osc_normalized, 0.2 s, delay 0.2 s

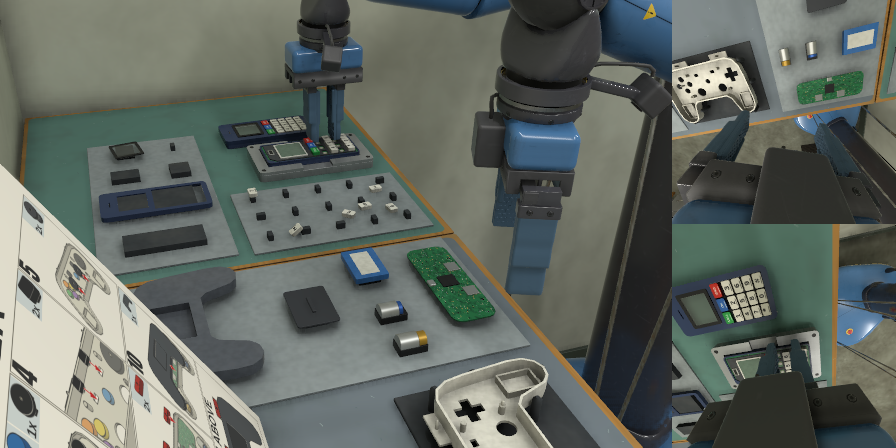R 353 -315 29, 0 0 -100, -93 38 0, 20. L 495 116 110, 0 0 -100, -71 -71 0, 94. Camera 959 420 448, -56 -65 -51, -76 65 1

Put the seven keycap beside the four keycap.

[0.011, 0.005, 0.036, 0.000, 0.000, 0.000, 0.70, 0.000, 0.000, 0.000, 0.000, 0.000, 0.000, -1.00]
